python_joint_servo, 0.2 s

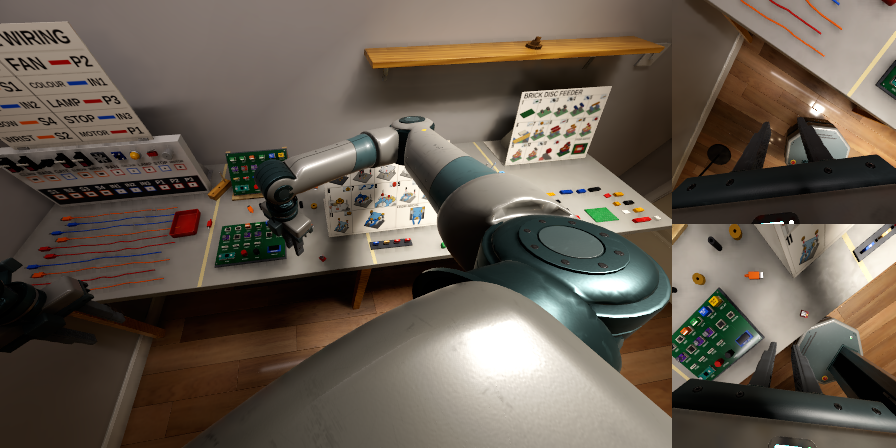R joints 70 35 -86 125 72 -93 -18, 459 -119 122, 0 0 -100, -96 -29 0, 28. L joints 98 61 -119 118 -97 69 73, 504 355 126, 0 0 -100, 27 -96 0, 50. Torso joints 780. Base. Head -33 54. Camera 117 -39 695, 49 -32 -81, -55 -84 0
right.servo_j([1.225, 0.606, -1.497, 2.186, 1.263, -1.629, -0.306])
right.gripper.move(0.028)
left.servo_j([1.715, 1.061, -2.080, 2.059, -1.700, 1.198, 1.274])
left.gripper.move(0.050)
torso.move(0.780)
base.move(0.000, 0.000, 0.000)
head.move(-0.577, 0.942)

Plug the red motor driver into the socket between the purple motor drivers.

right.servo_j([1.175, 0.667, -1.451, 2.222, 1.244, -1.653, 0.137])
left.servo_j([1.714, 1.060, -2.080, 2.059, -1.701, 1.198, 1.275])
